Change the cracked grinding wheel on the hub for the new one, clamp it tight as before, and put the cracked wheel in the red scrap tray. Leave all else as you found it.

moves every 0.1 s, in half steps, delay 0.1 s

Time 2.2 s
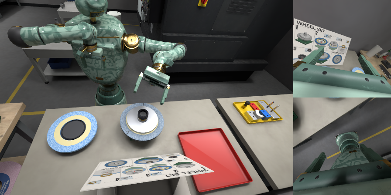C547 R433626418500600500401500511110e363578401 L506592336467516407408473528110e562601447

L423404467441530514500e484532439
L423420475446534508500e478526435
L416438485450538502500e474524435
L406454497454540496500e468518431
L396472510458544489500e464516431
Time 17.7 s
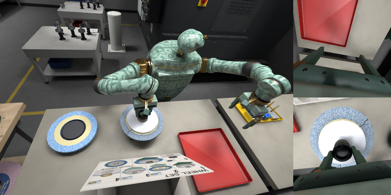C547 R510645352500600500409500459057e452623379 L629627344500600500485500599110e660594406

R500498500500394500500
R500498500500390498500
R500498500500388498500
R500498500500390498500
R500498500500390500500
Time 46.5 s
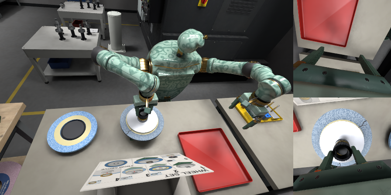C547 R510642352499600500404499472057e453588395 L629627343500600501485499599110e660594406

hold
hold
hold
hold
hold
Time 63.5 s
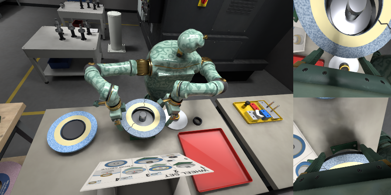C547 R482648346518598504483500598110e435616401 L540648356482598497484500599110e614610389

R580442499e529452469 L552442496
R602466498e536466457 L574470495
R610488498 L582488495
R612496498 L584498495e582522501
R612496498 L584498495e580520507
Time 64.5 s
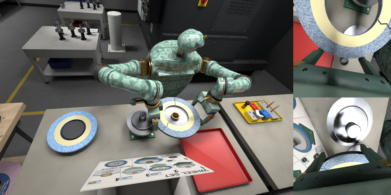C547 R529641342518598504483499599110e462603377 L587640352482598497484500599110e654610396

R611508486 L583508485498502506500
R607516478 L577516477
R601522472498502494500 L571524468
R593530463 L565532462
R588534457 L560536456
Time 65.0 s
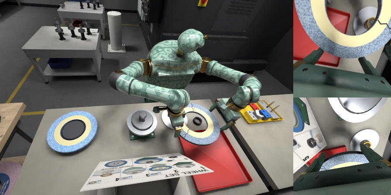C547 R554646335518598504483499599110e483604366 L612646345481598497484500599110e666614402

R582540451 L552540452
R578544449 L548544448
R574546449 L546546448
R572544450 L544546449
R563534458 L534536457
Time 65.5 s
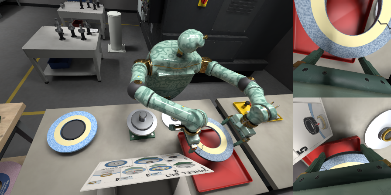C547 R572660321518598505483498599110e507612361 L631659330481598497484500599110e664619399

R551524470 L521526467
R533510485 L503508484
L490496498
hold
hold
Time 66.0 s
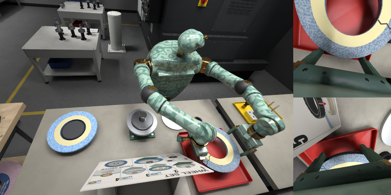C547 R579666314518598504483499599110e516616361 L637665324481598497484500599110e661621397

hold
hold
L482492503
R512492504 L482494501
R512506494500502498500 L484508491
R515524484498502502500 L487524480
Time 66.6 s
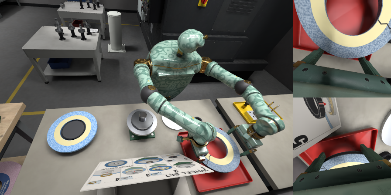C547 R579666314518598504483499599110e517616361 L637666324482598497484500599110e660622396

R513540484498502508500 L487538480
R512544492498502510500 L484544489
R512538500498502508500 L484538497
R512526504498502506500 L484526501
R508512506 L486512504
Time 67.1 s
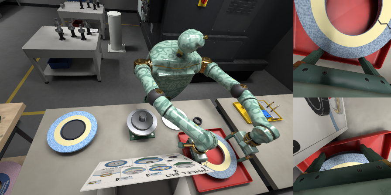C547 R580678310508600502484499599110e527623363 L638677320482598497484500599110e656628394

R506502506 L490502504
R504496504 L492496504
R502496504
L494496502
R500496504
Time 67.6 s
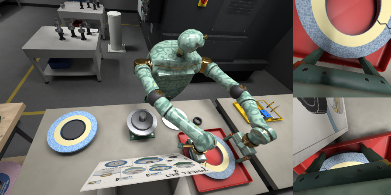C547 R579680310508600501484500599110e525623362 L638679320481598497484500599110e656629394

R500496502 L496496504
R500496502 L498496504
R498496502
R496496502 L500496502
R494498500 L504496502
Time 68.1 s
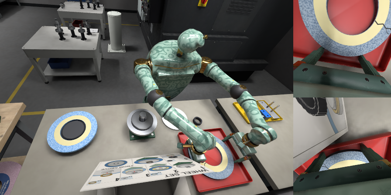C547 R579680310508600502484500599110e524623362 L638679320480598497484500599110e657629394

R492498500 L506496504
hold
hold
hold
hold
R500478502 L500480500
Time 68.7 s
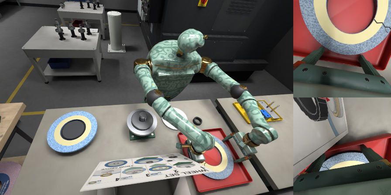C547 R578680310509600502485500599110e524623362 L639679320479598497485500599110e657629394

R500456502 L500458500
R498430502 L498432502
R494414506 L494414506
R475410519 L477410519
R453416534500500498500 L459414533
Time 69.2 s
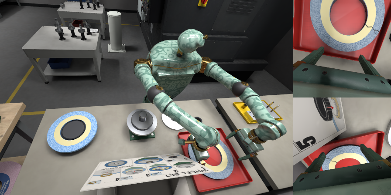C547 R577664311509600502484500599110e521612363 L638664321480598497485500599110e657619395

R436426548 L442426546
R426438555502500498500 L430438556
R418448555502500496500 L424448555
R412456549 L416454551
R404464543502498496500 L406462545
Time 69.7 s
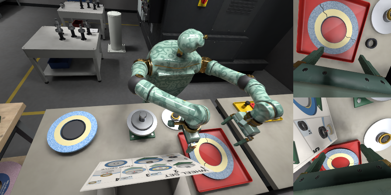C547 R558646324511599501484501599110e491601366 L621647334480598496484501599110e662612399

R401472537 L403470539
R395482526504500496500 L399478528
R391488520 L395486522
R389494516502500496500 L393492518
R391496514 L395494516502500500500e433504474
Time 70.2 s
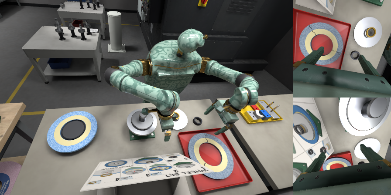C547 R530641331515599502484500599110e464601376 L593641342480598496484500599110e650609394

R391494514502498498500 L395494514
R389494514502498496500 L393496514
R389496514502500496500 L393494514
R391496516502500498500 L395494516
R404496513502500498500 L409494515
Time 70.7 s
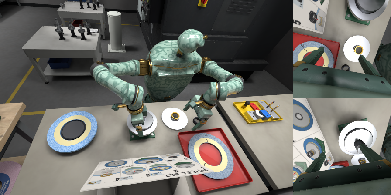C547 R500640334519598503483500599110e447606389 L564640345480598497484499599110e628608389

R422496511 L428496511
R456498506500500500500 L460498507
L488498502
hold
hold
